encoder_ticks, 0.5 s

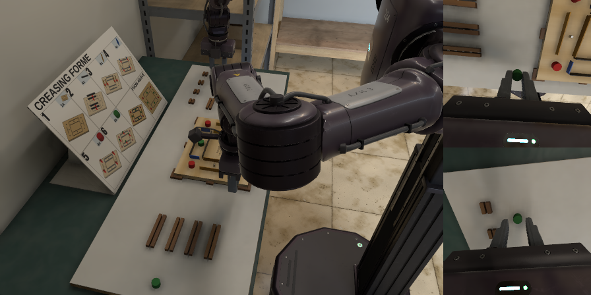R joints 91 46 -113 67 -69 9 23, 561 -370 52, 0 0 -100, -100 0 0, 30. L joints 97 45 -113 117 -72 -4 -19, 397 170 83, 0 0 -100, 0 -100 0, 17. Torso joints 779. Base. Camera 295 738 733, 16 -72 -68, -98 -22 0
3081,2573,759,2813,1266,2151,2309,30,3146,2559,768,3383,1229,2001,1829,17,779,0,0,2048

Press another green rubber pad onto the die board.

3079,2573,759,2812,1268,2151,2309,30,3117,2372,809,3302,1221,2017,1942,0,780,0,0,2048
